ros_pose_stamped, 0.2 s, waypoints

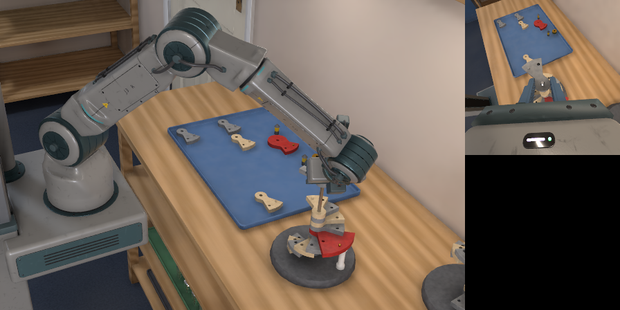R 513 -279 234, 27 65 -71, 92 -38 0, 30. Base. Camera -186 -1152 1024, 40 73 -56, 89 -46 3
pose: {position: {x: 0.5133, y: -0.2789, z: 0.2342}, orientation: {x: -0.769, y: -0.513, z: -0.317, w: 0.214}}
gripper: {position: 0.0304}
base: {forward: 0.0000, left: 0.0000, turn_left: 0.000}

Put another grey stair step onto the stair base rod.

pose: {position: {x: 0.5134, y: -0.2789, z: 0.2192}, orientation: {x: -0.769, y: -0.512, z: -0.317, w: 0.214}}
gripper: {position: 0.0214}
